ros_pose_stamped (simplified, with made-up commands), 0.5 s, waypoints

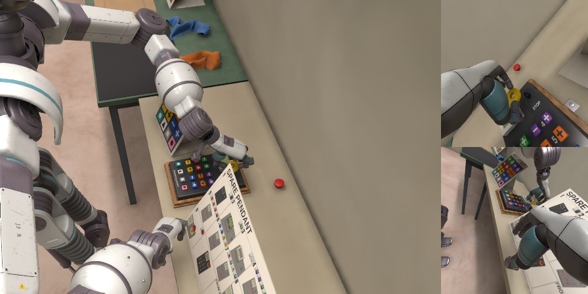R 310 -294 877, 4 5 -100, 58 81 6, 70, tips 21 13 153, 30 103 155, 6 104 155. L 579 -17 855, 7 15 -99, -97 25 -3, 21, tips 24 -30 133, 25 -87 135, 8 -55 79. Base. Camera 275 -1005 2094, 17 65 -74, 97 -24 1
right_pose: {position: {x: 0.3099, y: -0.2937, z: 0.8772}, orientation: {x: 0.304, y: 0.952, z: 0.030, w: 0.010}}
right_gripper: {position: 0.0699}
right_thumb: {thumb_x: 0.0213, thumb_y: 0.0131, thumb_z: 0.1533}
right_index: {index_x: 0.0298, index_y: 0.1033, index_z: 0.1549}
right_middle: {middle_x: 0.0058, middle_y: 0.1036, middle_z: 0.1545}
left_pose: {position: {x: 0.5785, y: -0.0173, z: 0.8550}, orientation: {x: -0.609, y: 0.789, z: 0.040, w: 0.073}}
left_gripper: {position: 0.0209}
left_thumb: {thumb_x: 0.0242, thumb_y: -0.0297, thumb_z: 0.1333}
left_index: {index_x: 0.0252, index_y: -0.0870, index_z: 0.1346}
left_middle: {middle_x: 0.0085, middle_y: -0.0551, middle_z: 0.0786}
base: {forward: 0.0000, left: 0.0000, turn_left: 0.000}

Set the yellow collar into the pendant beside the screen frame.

right_pose: {position: {x: 0.3099, y: -0.2932, z: 0.8770}, orientation: {x: 0.304, y: 0.952, z: 0.030, w: 0.010}}
right_thumb: {thumb_x: 0.0214, thumb_y: 0.0128, thumb_z: 0.1533}
right_index: {index_x: 0.0298, index_y: 0.1035, index_z: 0.1549}
right_middle: {middle_x: 0.0058, middle_y: 0.1040, middle_z: 0.1545}
left_pose: {position: {x: 0.5775, y: -0.0179, z: 0.8468}, orientation: {x: -0.609, y: 0.789, z: 0.041, w: 0.076}}
left_gripper: {position: 0.0055}
left_thumb: {thumb_x: 0.0252, thumb_y: -0.0367, thumb_z: 0.1313}
left_index: {index_x: 0.0262, index_y: -0.0800, index_z: 0.1336}
left_middle: {middle_x: 0.0085, middle_y: -0.0561, middle_z: 0.0786}
